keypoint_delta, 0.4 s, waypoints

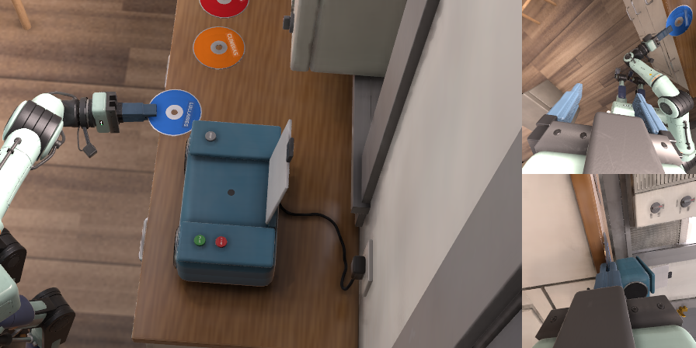R -176 1628 1012, 100 0 4, 0 -100 0, 4. L -486 1236 1083, 0 100 0, 66 0 -75, 94. Camera 2348, 3 88 47, 100 -4 0

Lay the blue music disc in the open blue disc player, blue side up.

R499494500500496500500505500
